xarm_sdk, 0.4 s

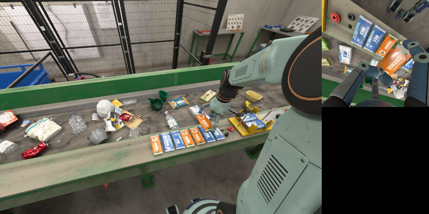R 371 -167 146, 1 0 -100, 0 100 0, 101, tips 0 26 96, 66 37 146, -65 36 146. Base. Camera 51 192 639, 69 -16 -71, -22 -97 0
arm.set_servo_cartesian([370.9, -166.9, 146.3, 179.9, 0.3, 179.9])
arm.set_gripper_position(607)
arm.move_thumb(0.0, 25.8, 95.7)
arm.move_index(66.1, 37.0, 145.8)
arm.move_middle(-65.2, 36.2, 145.9)
base.move(0.0, 0.0, 0.0)

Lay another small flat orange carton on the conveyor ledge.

arm.set_servo_cartesian([370.0, -50.3, 123.8, 179.3, -0.1, 180.4])
arm.set_gripper_position(516)
arm.move_thumb(0.0, 25.8, 95.8)
arm.move_index(60.7, 35.5, 147.7)
arm.move_middle(-59.4, 35.3, 147.2)
base.move(0.1, 0.0, 0.0)
